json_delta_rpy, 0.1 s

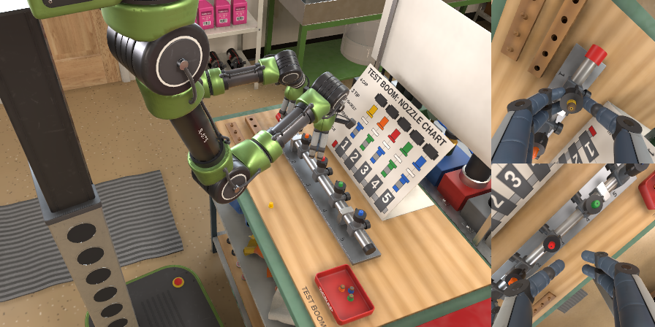R 549 -108 1046, -11 -11 -99, -69 -70 16, 24, tips 0 -21 145, 12 21 147, -12 20 146. L 618 119 986, -1 0 -100, 93 36 -1, 22, tips 0 20 144, 12 -20 146, -12 -19 147. Base. Camera -94 -806 1904, 36 61 -70, 88 -48 3

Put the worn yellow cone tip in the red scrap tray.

{"left": {"position": {"x": -0.6, "y": 0.4, "z": 0.1}, "rotation": {"roll": 0.1, "pitch": 0.0, "yaw": 11.6}, "grip": 0.06}}
